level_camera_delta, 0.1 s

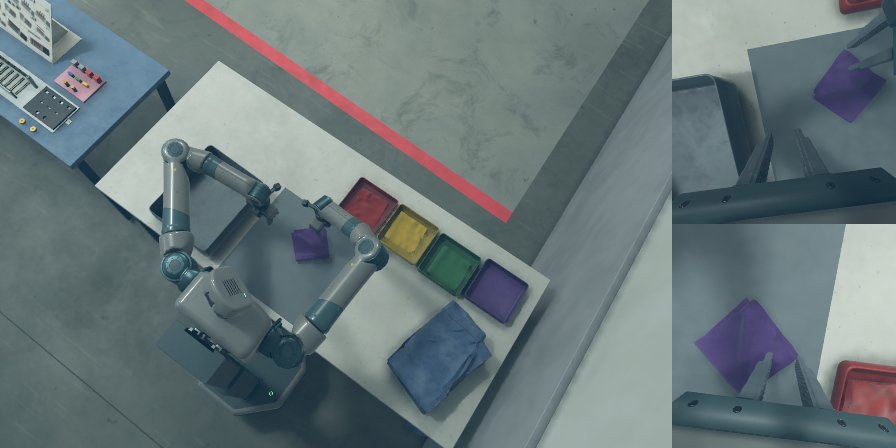R 44 2135 748, -1 100 -1, 60 2 80, 42. L -197 2029 754, 0 100 0, 80 0 -61, 40. Base. Camera 2976, 5 94 34, 100 -5 0

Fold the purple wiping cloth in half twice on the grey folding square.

R507493510499500501503 L500500500 B500500500
